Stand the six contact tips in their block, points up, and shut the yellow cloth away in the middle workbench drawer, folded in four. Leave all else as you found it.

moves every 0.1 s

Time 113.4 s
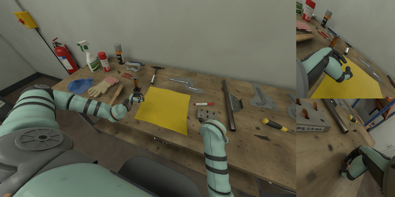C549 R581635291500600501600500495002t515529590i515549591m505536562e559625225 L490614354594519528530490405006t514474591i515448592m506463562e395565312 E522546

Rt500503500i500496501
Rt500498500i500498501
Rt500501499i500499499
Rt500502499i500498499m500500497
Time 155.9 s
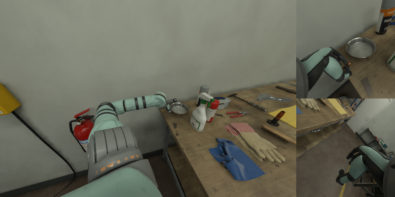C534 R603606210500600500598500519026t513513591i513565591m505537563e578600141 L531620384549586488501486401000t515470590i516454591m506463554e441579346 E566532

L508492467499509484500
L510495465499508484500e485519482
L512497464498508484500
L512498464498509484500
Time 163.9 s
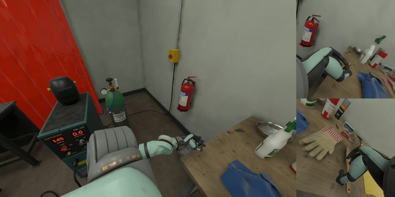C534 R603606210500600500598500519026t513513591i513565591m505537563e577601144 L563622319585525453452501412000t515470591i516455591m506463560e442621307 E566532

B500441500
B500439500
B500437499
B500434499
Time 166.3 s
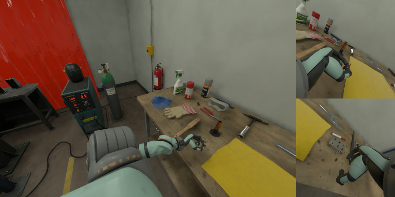C534 R603606211500600500598500519026t513513591i513565591m505537563e576601145 L563622320585525453452501412000t515470591i516455591m506463560e441621308 E566532

B500455500
B500459500
B500463500
B500467500
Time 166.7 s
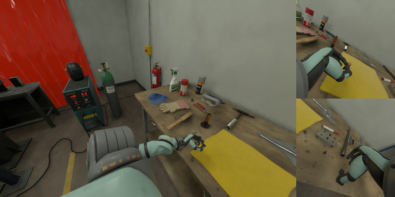C534 R603606211500600501598500519026t513513591i513565591m505537563e577601144 L563622320585525453452501412000t515470591i516455591m506463560e442621307 E566532

B500471500
B500475499
B500480499
B500485500
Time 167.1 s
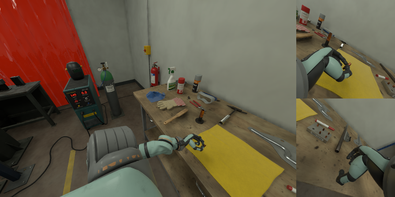C533 R603607211500600501598500519026t513513591i513565591m505537563e577601143 L563622320585526453452501412000t515470591i516455591m506463560e442621307 E566532

B500489500
B500493500
hold
hold
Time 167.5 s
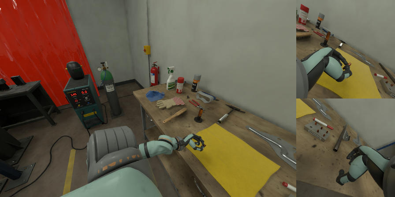C534 R603606211500600500598500519026t513513591i513565591m505537563e578601142 L563622320585525453452501412000t515470591i516455591m506463560e443621305 E566532

hold
E497501
E479506
E449515
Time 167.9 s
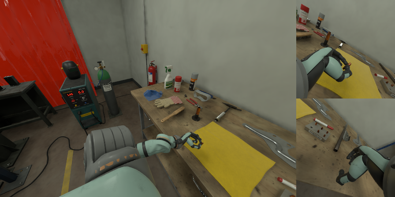C535 R603606216500600500597500524026t513513591i513565591m505537563e582600146 L558621323587525458456501410000t515470591i516455591m506463560e439621302 E563533

E415525
E387533
E371538
E369539
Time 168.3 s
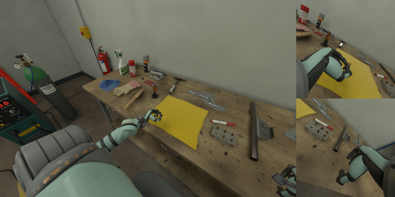C544 R596602268500600500574500567026t513513591i513565591m505537563e610597197 L506618342597525504503501400000t515470591i516455591m506463560e411617267 E535541

E382535
E408527
E444517
hold
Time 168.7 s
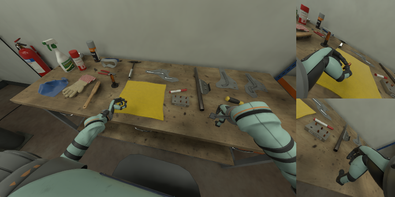C551 R574600304500600500544500590026t513513591i513565591m505537563e614594243 L463615338588525539541501409000t515470591i516455591m506463560e402615234 E513548

hold
hold
hold
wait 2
L511499501
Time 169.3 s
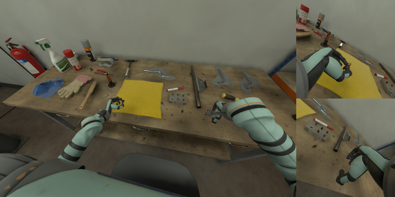C551 R573600305500600500542500591026t513513591i513565591m505537563e614594245 L461615338588525541542501409000t515470591i516455591m506463560e402615232 E512548

L523499504
L535499507500501500500
L543501510
L546502510
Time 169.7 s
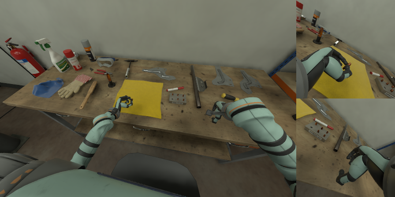C551 R573600305500600500542500591026t513513591i513565591m505537563e614594245 L476616341588525540542501409000t515470591i516455591m506463560e417622237 E512548

L545501508500501501500e532509518
L544501507e520505524
L543502508e518503525
L543503508499501500500e519502526
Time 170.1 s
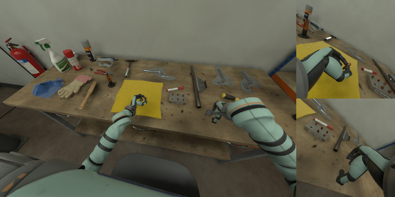C551 R573600305500600500542500591026t513513591i513565591m505537563e614594245 L496618345588526540541501409000t515470591i516455591m506463560e429625246 E512548

L543502508e518500528
L543501509e518499530
L543502510500501500500e518496532
L544502509e518494533
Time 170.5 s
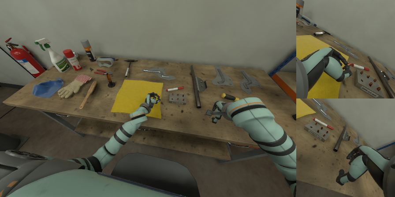C551 R573600305500600500542500591026t513513591i513565591m505537563e614594245 L516619350589526538540501408000t515470590i516455591m506463560e438624259 E512548

L543504508500501501500e520492532
L541510509e527493523
L538515509499501500500e533493513
L528516507e526494508
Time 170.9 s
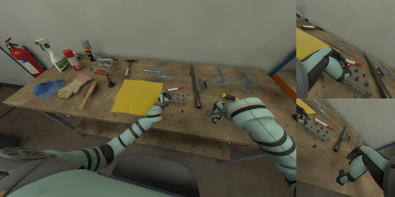C551 R573600305500600500542500591026t513513591i513565591m505537563e614594244 L535624354589527537539501408000t515470590i516455591m506463560e450621269 E512548

L515513505e513495507
L504507502e504498506
hold
hold
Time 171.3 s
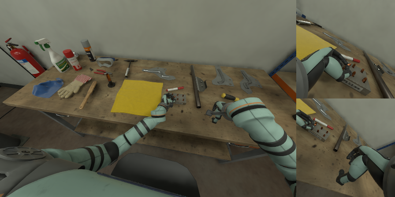C551 R573600305499600500542500591026t513513591i513565591m505537563e613594245 L540628355589527537538500408000t515470590i516455591m506463560e453620271 E512548

hold
hold
L500499501
L499500502
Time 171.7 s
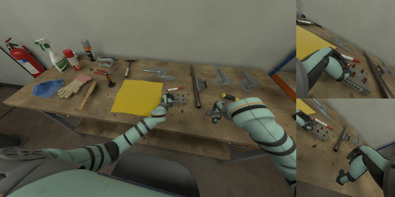C551 R573600305499600500542500591026t513513591i513565591m505537563e614594245 L540628356589527537538500408000t515470590i516455591m506463560e453620271 E512548

L498501501
L498501500
L499500499
L499500499
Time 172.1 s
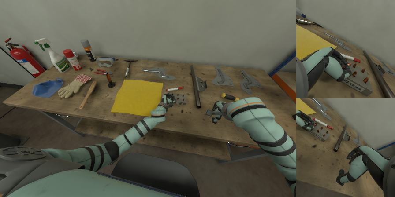C551 R573600305499600500542500591026t513513591i513565591m505537563e614594245 L540629356589527537538500408000t515470590i516455591m506463560e453620271 E512548

hold
hold
hold
L499500499
L498501498
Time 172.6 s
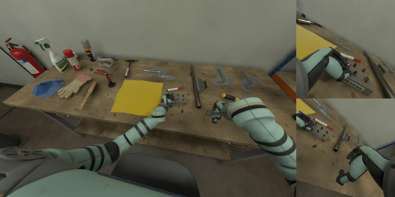C551 R573600305499600500542500591026t513513591i513565591m505537563e614594245 L540630356589527537538500408000t515470590i516455591m506463560e453620271 E512548

L497500498
L497500498
L496500498
L495500499
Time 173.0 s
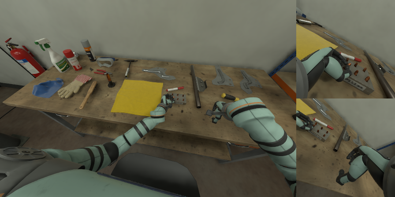C551 R573600305499600500542500591026t513513591i513565591m505537563e614594245 L539630356589527537538500408000t515470590i516455591m506463560e453620271 E512548

L495500499
L496500498
L497500498
hold
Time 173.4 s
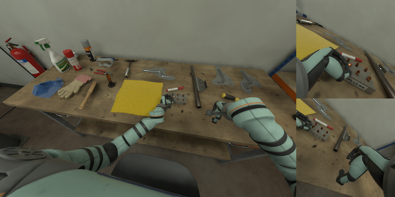C551 R573600305499600500542500591026t513513591i513565591m505537563e614594245 L538630355589527537538500408000t515469590i516455591m506463560e452621270 E512548

hold
hold
L497498499
L494497498
L492491496
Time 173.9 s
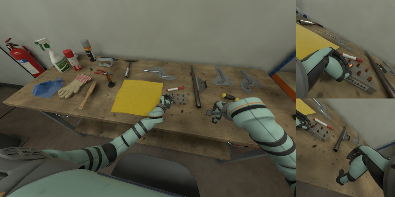C551 R573600305499600500542500591026t513513591i513565591m505537563e613594244 L536630355589527537538500408000t515469590i516455591m506463560e450621270 E512548

R498498500 L491486495
R496499504500496500500 L488483495501501503500t499496500i500503500m499500502
R494500509500492500500 L484481495502502506500e479498509
R492500515501489500500 L478478495502503509500t500496500e469495516
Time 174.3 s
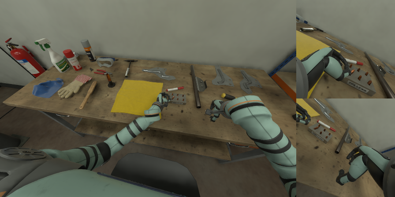C551 R572600309499600500535500594026t513513591i513565591m505537563e612596246 L530622353588532536537504407000t514467590i516457592m505463562e444621271 E512548

R491501520501487500500 L472476494503504513500t501500500i500501500m500500501e464492520
R490502521500486500500 L471482496503505515500m501500500
R489502521501485499500 L472490500503506515500t500500499m500500499
R489502520501485500500 L472493502503506515500
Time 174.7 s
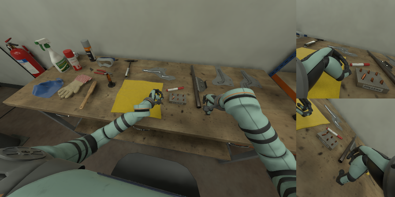C551 R568602318500600500513500599026t513513591i513565591m505537563e607599249 L517617352581550531527516405000t515467590i516457592m505463561e429617278 E512548

R490503520501485500500 L472493503503505515500t500499500e468483519
R491502520501485500500 L473494504503505515500
R491501520500485500500 L473496504503506516500
R490501520501485500500 L473496504503506516500
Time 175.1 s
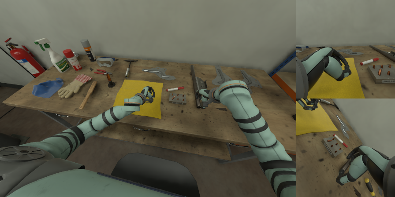C551 R565603328500600499490501599026t513513591i513565591m505537563e604598254 L504615354569567528514526404000t515467591i516457592m505463561e415609285 E512548

R489501520501486500500 L472494505503505515500
R487502522501486501500 L472495504503505515500
R485505524501485501500e484500518 L473496503503505515500e474474511
R483505525501486500500e482500520 L473496503503505515500
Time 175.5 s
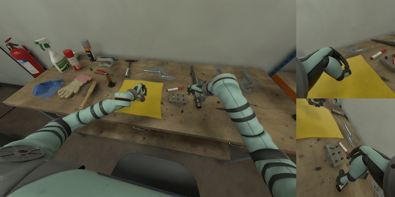C551 R559606339500600500468500595026t513513591i513565591m505537563e600598261 L491614356554580527500532405000t515467591i516457592m505463561e403599290 E512548

R481505525501488500500e482497521 L472497502503505516500
R479506525500489500500e481495521 L472497503503505516500
R478507525501489500500 L472496504503505515500
R477508525501490500500 L473496504502505515500
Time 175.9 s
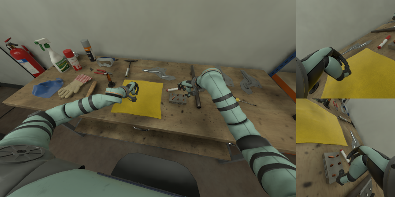C551 R550610351500600500451500587026t513513591i513565591m505537563e591596271 L477613358535589527484535408000t515467591i516457592m505463561e393587292 E512548

R476510525501490500500 L474496503502505515500
R478514524501491500500 L473496503503505515500
R481517522501492500500 L474495503503505515500
R488517514501495500500 L480496502502504512500
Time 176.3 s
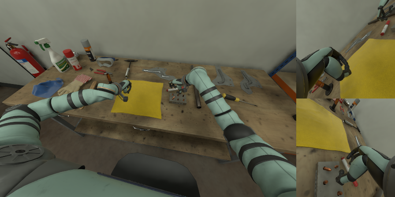C551 R542617362500600499440501580026t513513591i513565591m505537563e581592279 L465611360517594529470533411000t515467591i516457592m505463561e386576292 E512548

R496516506 L488497501501503508500
R499509501 L495497500501501504500
hold
R501499498
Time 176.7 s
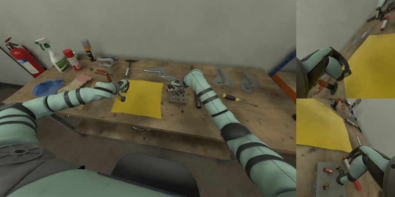C551 R541620363500600500440500580026t513513591i513565591m505537563e579593280 L463611361512595530466533412000t515467591i516457592m505463561e384573292 E512548

hold
hold
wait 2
R502498498 L502498498
hold
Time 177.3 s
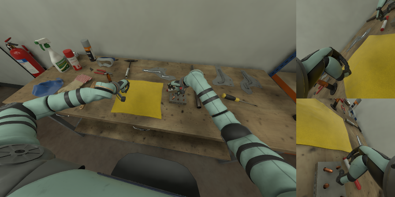C551 R541620363500600500440500580026t513513591i513565591m505537563e579593280 L463611360512595530467532412000t515467591i516457592m505463561e385573292 E512548

hold
L501499499
hold
R501501498
R501505496
R501508495
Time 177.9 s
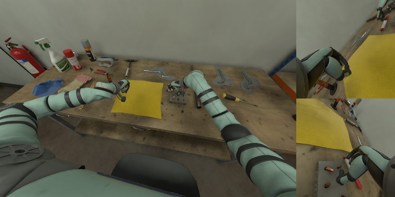C551 R541622362500600500440500580026t513513591i513565591m505537563e579594279 L463611360512595530467532412000t515467591i516457592m505463561e385574292 E512548

R501509496
R500507496
R498503496
R498501497
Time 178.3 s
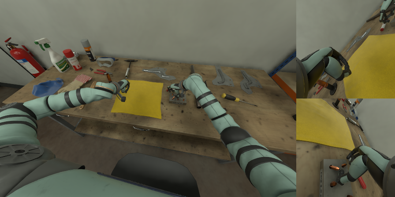C551 R541625361500600500440500580026t513513591i513565591m505537563e579596278 L463611360512595530467532412000t515467591i516457592m505463561e385573292 E512548

hold
hold
hold
R499497500
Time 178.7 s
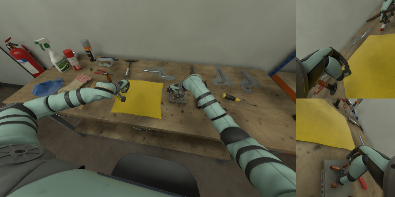C551 R541626361500600500440500580026t513513591i513565591m505537563e579596277 L463611360512595530467532412000t515467591i516457592m505463561e385574292 E512548

R498497501
R498498499
R498498497
R498498496
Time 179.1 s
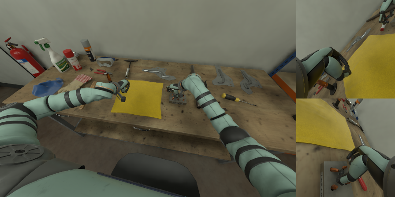C551 R539625361500600500440500580026t513513591i513565591m505537563e579596278 L463611360512595530467532412000t515467591i516457592m505463561e385573292 E512548

R498498496
R498499496
R498499497
R498498498
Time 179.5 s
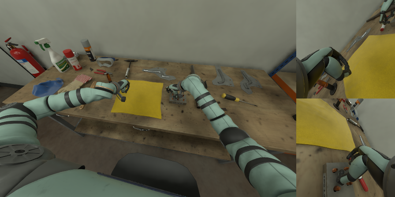C551 R538625360500600500440500580026t513513591i513565591m505537563e578596277 L463611361512595530467532412000t515467591i516457592m505463561e385574292 E512548

hold
hold
hold
R502495499
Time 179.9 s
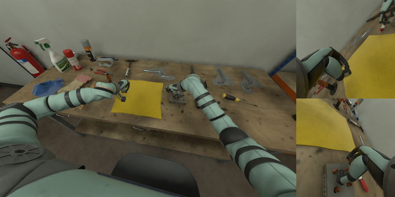C551 R538625360500600500440500580026t513513591i513565591m505537563e578596277 L463611360512595530467532412000t515467591i516457592m505463561e385573292 E512548

R503491500
R503487500
R502484499
R501480498500503501500
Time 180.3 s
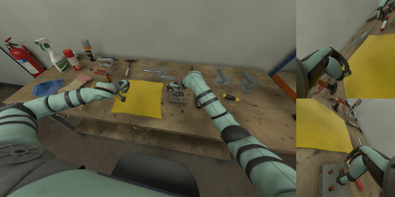C551 R539619360500600500441500580026t513513591i513565591m505537563e579595278 L463611360512595530467532412000t515467591i516457592m505463561e385574292 E512548

R499477495500506500500
R498477488500511500500
R499479482500514500500
R499483478500515500500e502509491
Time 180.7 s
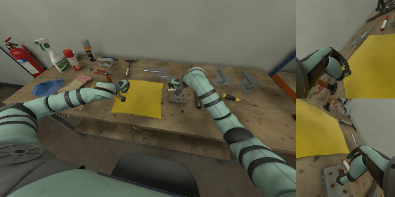C551 R537610354500600501456499590026t513513591i513565591m505537563e582595277 L463611360512595530467532412000t515467591i516457592m505463561e385574292 E512548

R499489475500516500500
R501492474500516500500
R502494475499515500500
R501496481499512500500
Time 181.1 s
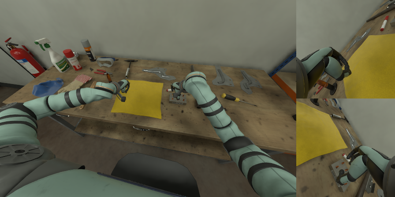C551 R537607344500600501478499598026t513513591i513565591m505537563e582600272 L463611361512595530467532412000t515467591i516457592m505463561e385574292 E512548

R500497487499508500500
R501497493500504500500
hold
hold
hold
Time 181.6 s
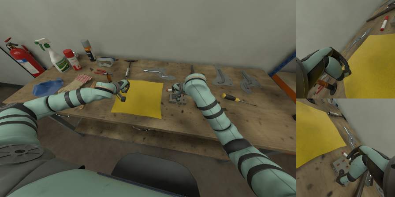C551 R537607342500600501483499599026t513513591i513565591m505537563e581602271 L463611361512595530467532412000t515467591i516457592m505463561e385574292 E512548

hold
Rt500500501i500501502
Rt501497506i500506508m500501509
Rt502489512i502515513m499512529
Rt500481512i503518511m498537540
Rt501481507i504513505m499549532
